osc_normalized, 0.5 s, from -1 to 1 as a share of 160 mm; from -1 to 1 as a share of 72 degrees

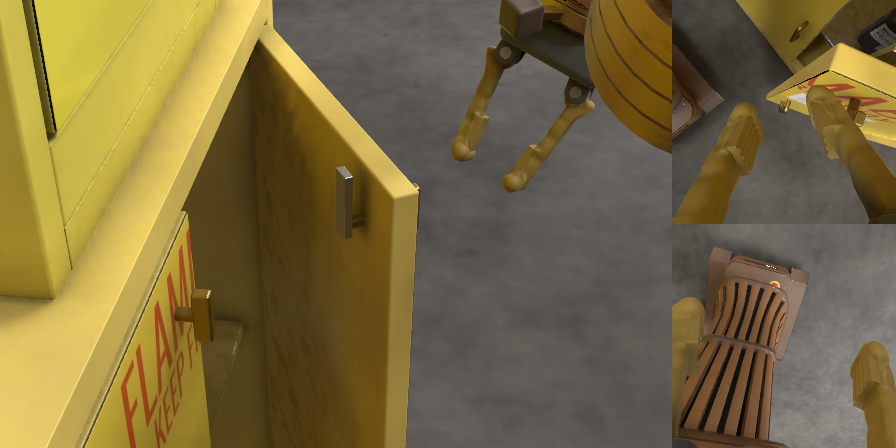R 428 -62 985, 0 0 -100, 0 -100 0, 100. L 388 309 850, -29 42 -86, 42 86 28, 32. Camera -350 343 1289, 82 11 -57, 13 -99 0

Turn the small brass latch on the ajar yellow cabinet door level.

[0.000, 0.000, 0.000, 0.000, 0.000, 0.000, -1.00, 0.161, -0.058, -0.157, 0.156, 0.159, -0.154, 0.35]
